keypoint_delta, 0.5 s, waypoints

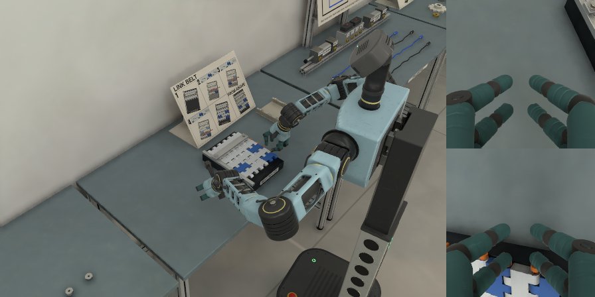R 215 1269 1432, -25 94 24, 68 34 -65, 20, tips 19 -18 131, 19 18 131, -19 18 131, -19 -18 131. L -57 1206 1105, -32 79 52, 85 -1 52, 16, tips 19 16 131, 19 -16 131, -19 -16 131, -19 16 131. Base. Camera 1327, 0 67 74, 100 0 0

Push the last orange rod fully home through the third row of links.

R506499500497498503503502497t500500500i500500500m500500500r500500500 L500500500496500498504500503t500500500i500500500m500500500r500500500 B500500500
